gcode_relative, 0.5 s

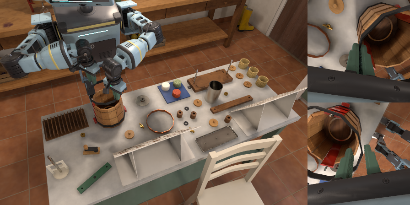R 384 -83 272, 0 0 -100, -82 -57 0, 22. L 524 13 241, 0 0 -100, -83 -56 0, 3. Base. Camera 1258 -109 1094, -57 26 -78, 39 92 3

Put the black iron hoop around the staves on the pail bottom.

T1 G91 G1 X4.3 Y2.7 Z-30.3
T2 G91 G1 X-3.7 Y-2.5 Z-0.7 A-0.2 B0.2 C0.0 S0.0
